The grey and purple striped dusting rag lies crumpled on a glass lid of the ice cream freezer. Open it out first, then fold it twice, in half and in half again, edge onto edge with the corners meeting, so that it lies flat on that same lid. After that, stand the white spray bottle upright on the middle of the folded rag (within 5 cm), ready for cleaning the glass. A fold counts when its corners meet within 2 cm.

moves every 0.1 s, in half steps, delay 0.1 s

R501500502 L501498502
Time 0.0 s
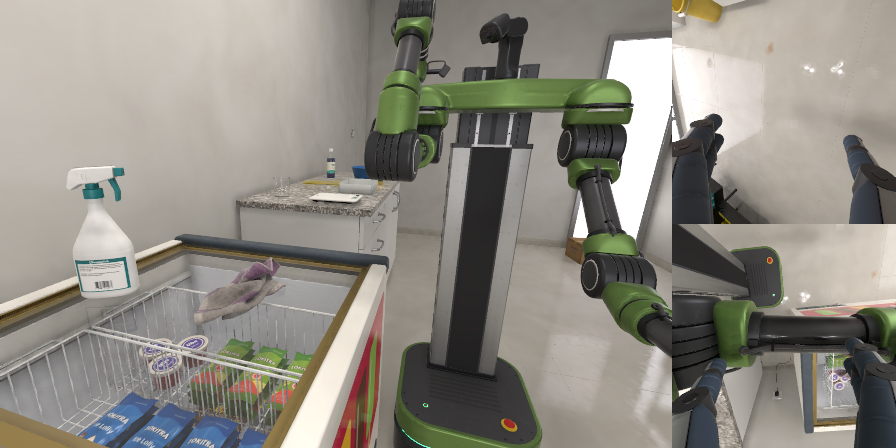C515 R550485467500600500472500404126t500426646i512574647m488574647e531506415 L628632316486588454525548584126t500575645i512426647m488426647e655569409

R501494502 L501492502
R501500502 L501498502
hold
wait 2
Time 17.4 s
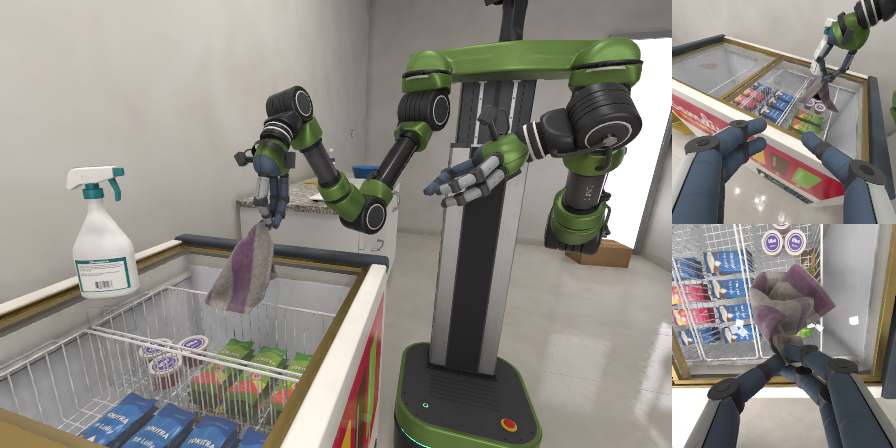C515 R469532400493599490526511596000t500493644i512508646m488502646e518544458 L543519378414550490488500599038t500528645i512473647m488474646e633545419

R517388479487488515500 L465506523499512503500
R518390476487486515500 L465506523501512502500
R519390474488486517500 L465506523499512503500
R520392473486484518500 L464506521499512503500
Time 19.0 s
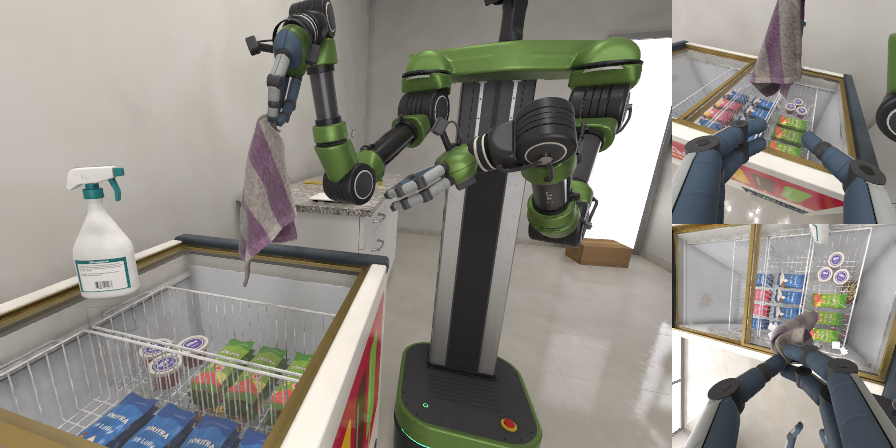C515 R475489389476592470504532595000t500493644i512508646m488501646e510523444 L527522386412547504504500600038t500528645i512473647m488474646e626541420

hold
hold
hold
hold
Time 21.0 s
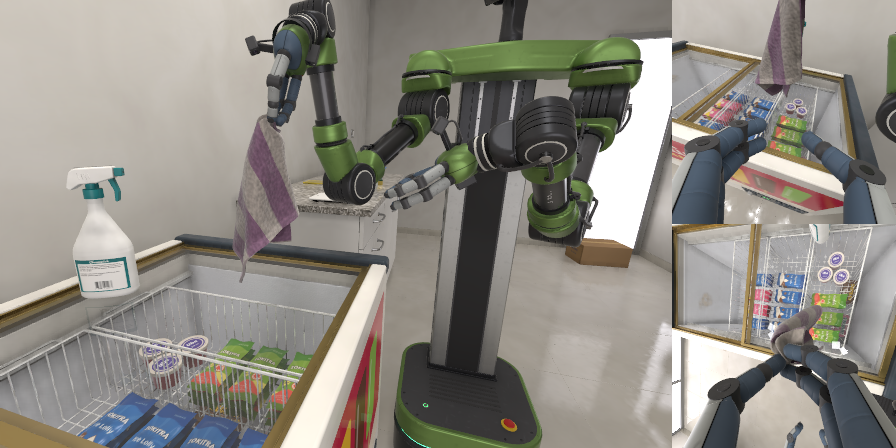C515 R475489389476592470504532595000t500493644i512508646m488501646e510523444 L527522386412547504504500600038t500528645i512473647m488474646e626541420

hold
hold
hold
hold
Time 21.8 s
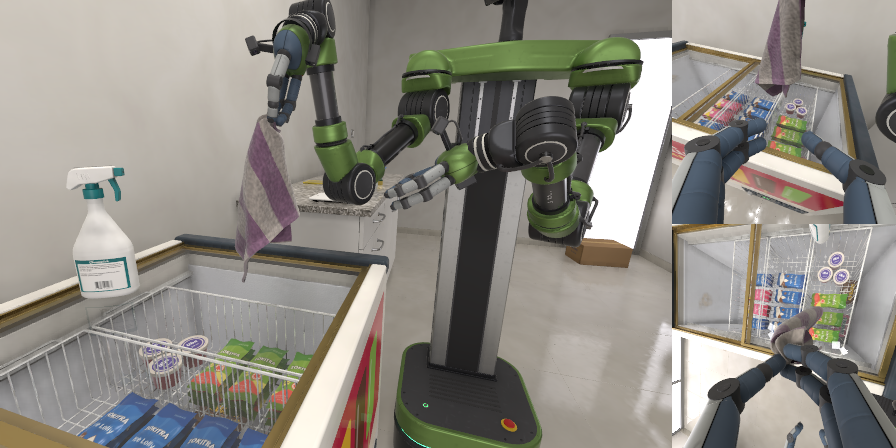C515 R475489389476592470504532595000t500493644i512508646m488501646e510523444 L527522386412547504504500600038t500528645i512473647m488474646e626541420

hold
hold
hold
hold
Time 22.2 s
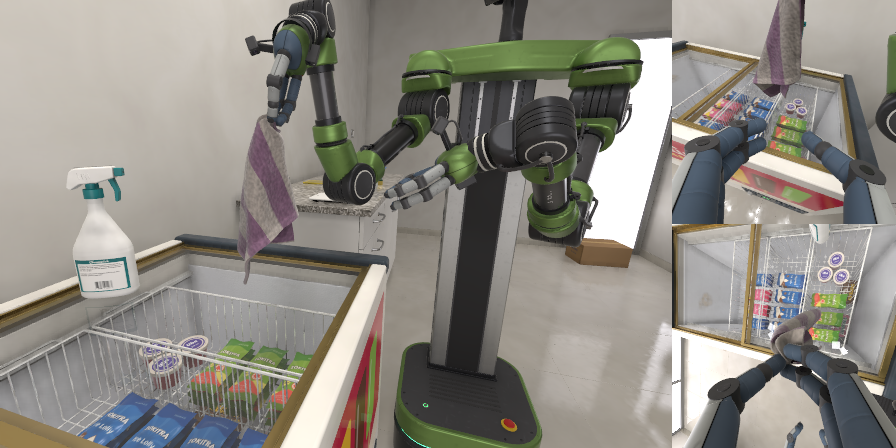C515 R475489389476592470504532595000t500493644i512508646m488501646e510523444 L527522386412547504504500600038t500528645i512473647m488474646e626541420

hold
hold
hold
L468522506504496514500
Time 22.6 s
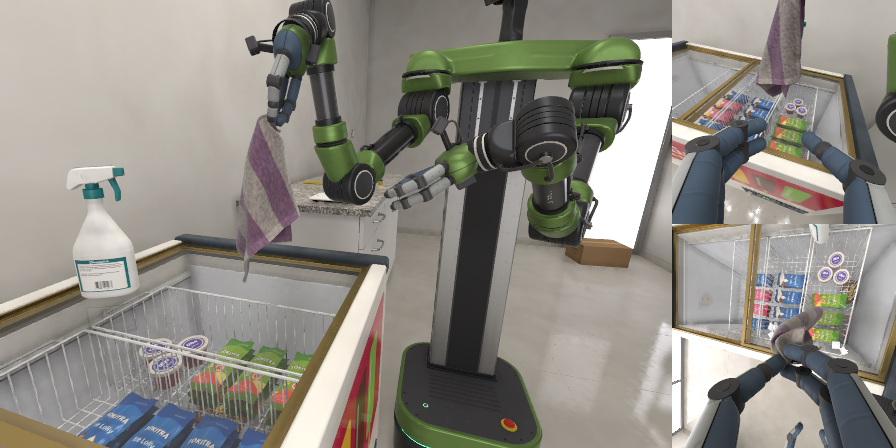C515 R475489389476592470504532595000t500493644i512508646m488501646e510523444 L527522386412547504504500600038t500528645i512473647m488474646e626541420

L431546513507492525500
L404566516511490532500
L398566517510488535500
L396566518510488535500
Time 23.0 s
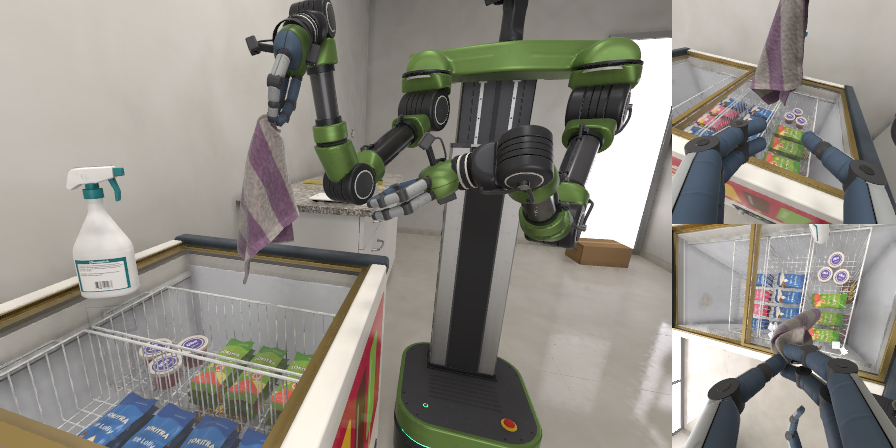C515 R475489389476592470504532595000t500493644i512508646m488501646e510523444 L515529388406535503501495600038t500528645i512473647m488474646e625543425

L395564516510488535500
L393554512508490527500
L395542507507494519500
L411526504503496512500
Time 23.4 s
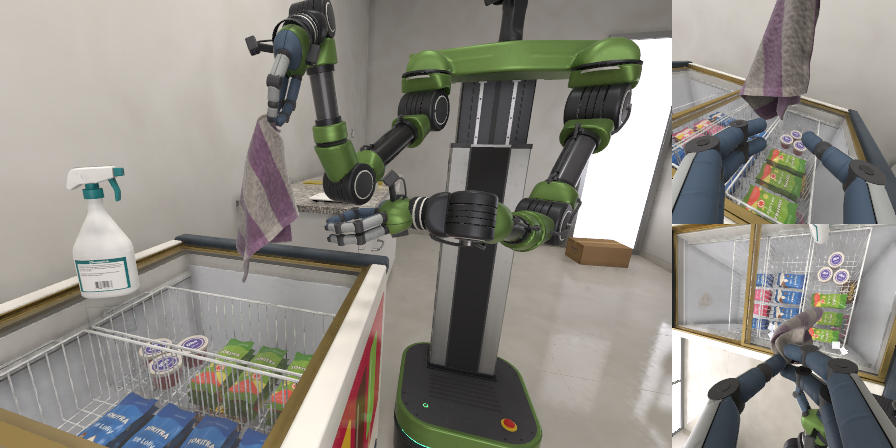C515 R475489389476592470504532595000t500493644i512508646m488501646e510523444 L496540391401517499497489599038t500528645i512473647m488474646e618539428

L430514502
L450506501
L463500502
L478500501
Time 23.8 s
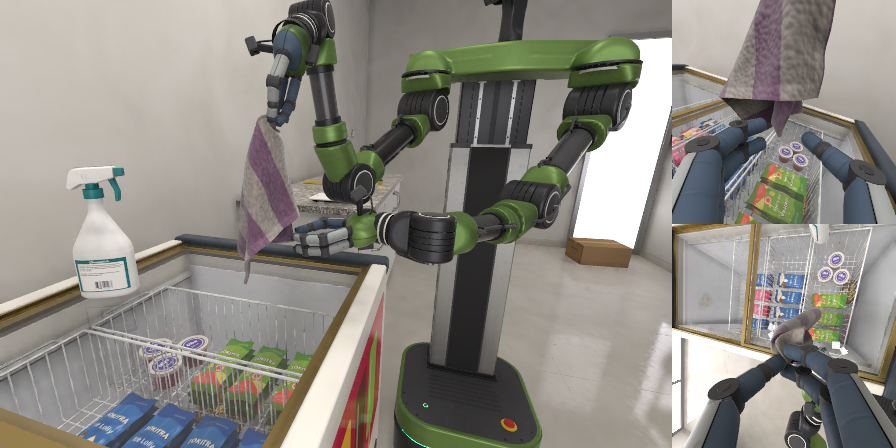C515 R475489389476592470504532595000t500493644i512508646m488501646e510523444 L484543391401513498496488599038t500528645i512473647m488474646e609529425

hold
hold
hold
hold
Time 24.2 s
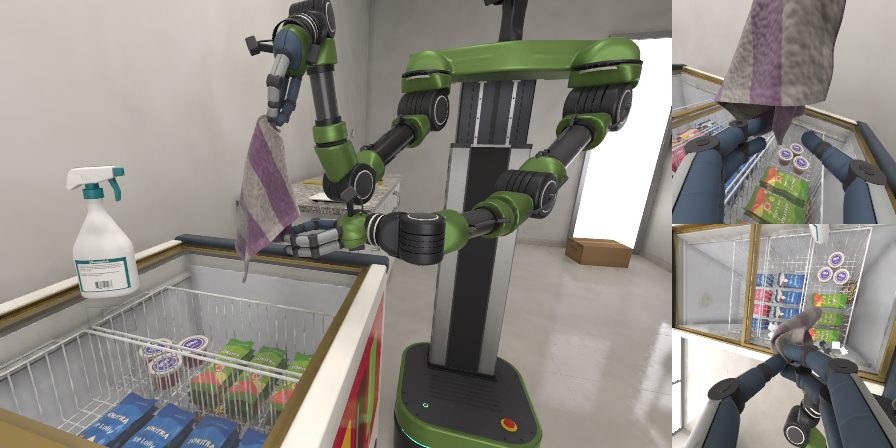C515 R475489389476592470504532595000t500493644i512508646m488501646e510523444 L481543391401513497496488599038t500528645i512473647m488474646e608526424

hold
hold
hold
hold
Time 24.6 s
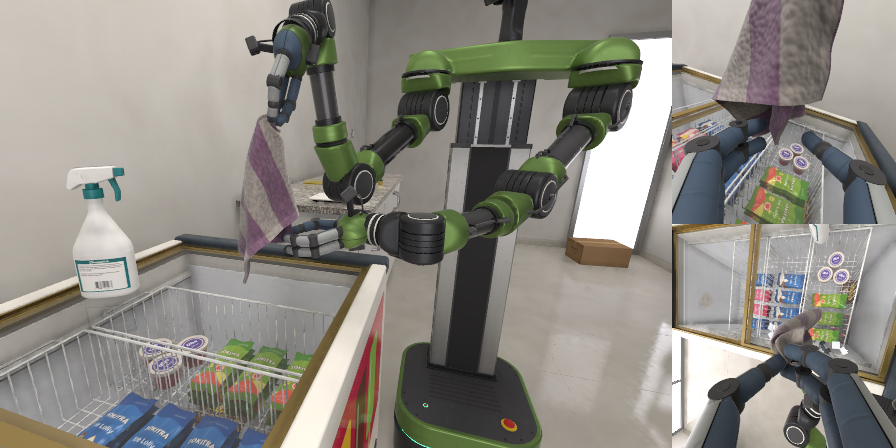C515 R475489389476592470504532595000t500493644i512508646m488501646e510523444 L481543391401514497496488599038t500528645i512473647m488474646e608526424

hold
hold
hold
hold
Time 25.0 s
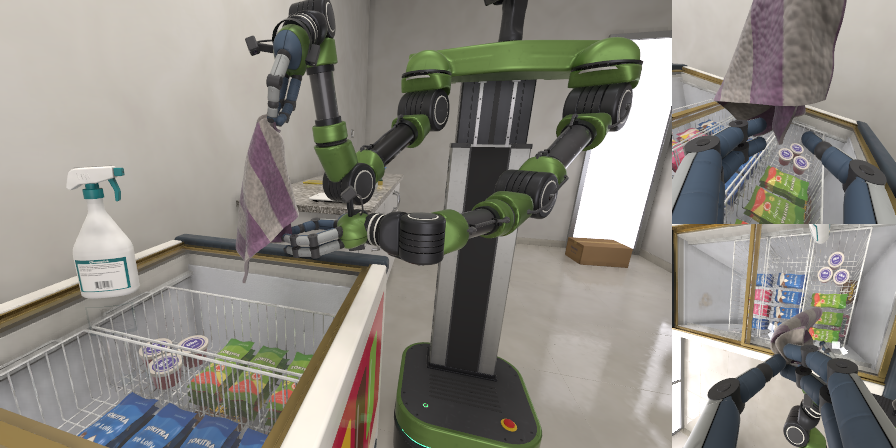C515 R475489389476592470504532595000t500493644i512508646m488501646e510523444 L481543391401514497496488599038t500528645i512473647m488474646e608526424

hold
hold
hold
hold
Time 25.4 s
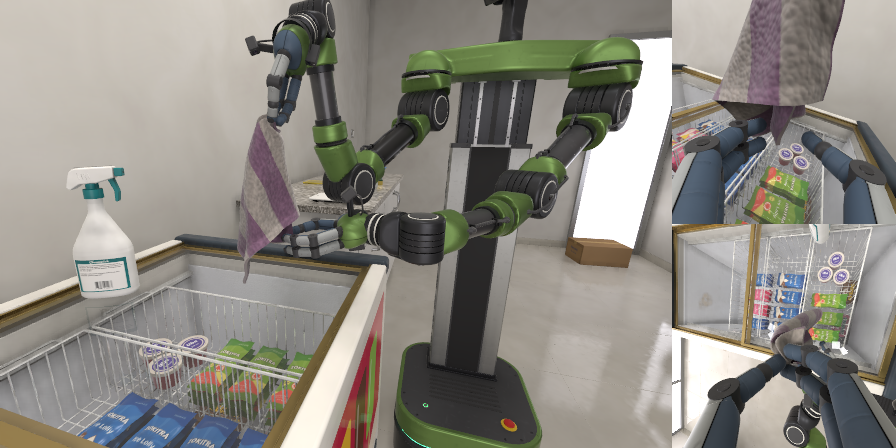C515 R475489389476592470504532595000t500493644i512508646m488501646e510523444 L481543391401514497496488599038t500528645i512473647m488474646e608526424

hold
L494494501500494500500t500495500i500505500m500505500
L481490498500488500500
L474488497500484500500
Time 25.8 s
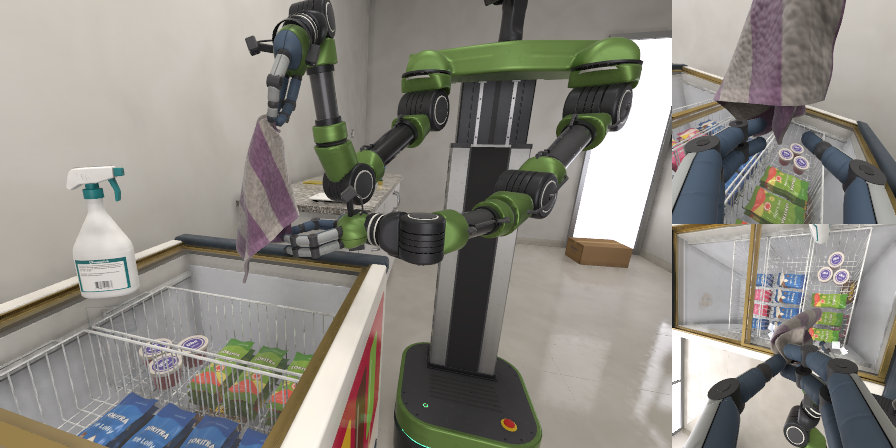C515 R475489389476592470504532595000t500493644i512508646m488501646e510523444 L481543390401514496494488599034t500526645i512475647m488475647e607526425

L476488496500484500500t500495500i500505500m500505500
L486492498t500496500i500505500m500505500
L496494500500494500500t500496500i500505500m500505500
Lt500495500i500505500m500505500
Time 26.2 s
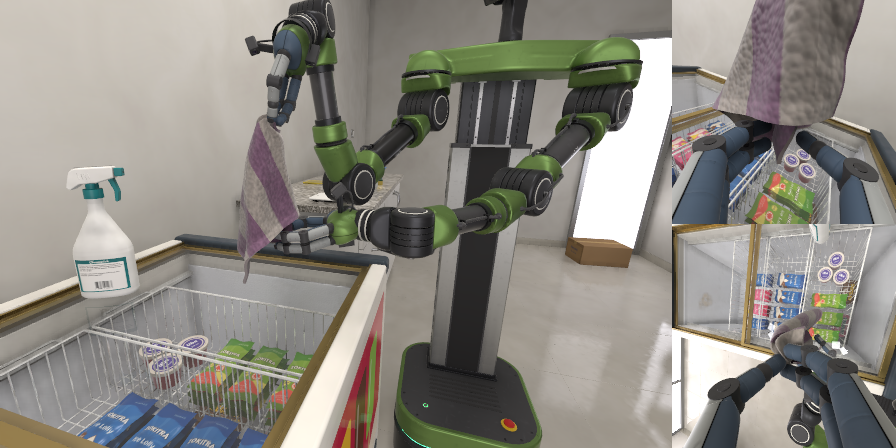C515 R475489389476592470504532595000t500493644i512508646m488501646e510523444 L476542389402514488486488598023t500520645i512480647m488481647e606525426

Li500505500m500505500
Lt500496500i500505500m500505500
Lt500495500i500505500m500505500
Li500505500m500505500
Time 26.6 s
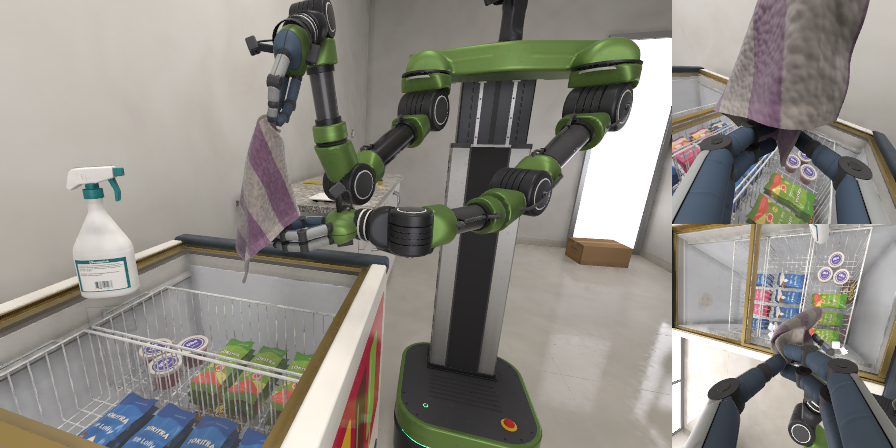C515 R475489389476592470504532595000t500493644i512508646m488501646e510523444 L476542389402514487485488598013t500516645i512486647m488487647e606525426

Lt500495500i500505500m500505500
Lt500495500i500505500m500505500
Lt500495500i500505500m500505500
Lt500495500i500505500m500505500
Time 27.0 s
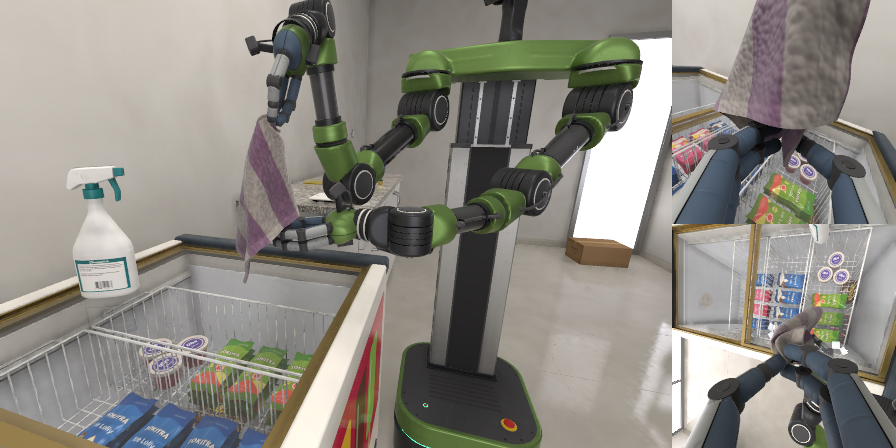C515 R475489389476592470504532595000t500493644i512508646m488501646e510523444 L476542389402514487485488598002t500510645i512491647m488492647e606525426

Lt500495500i500505500m500505500
Lt500494500i500506500m500506500
Lt500498499i500507499m500506499
Lt500490495i500509496m500508496
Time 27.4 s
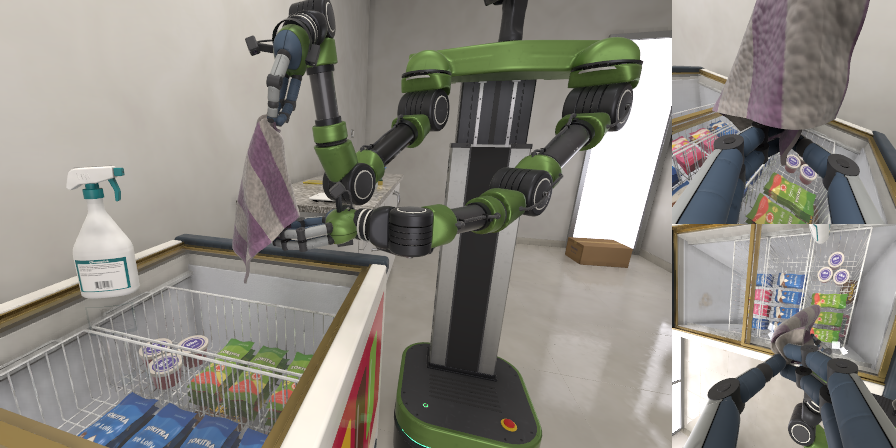C515 R475489389476592470504532595000t500493644i512508646m488501646e510523444 L476542389402514487485488598000t500509647i512493649m488494648e606525426

Lt500477487i500519490m500518490
Lt500466479i500526485m500526485
L504496503t500465477i500529483m500527484
hold
hold
Li500528483
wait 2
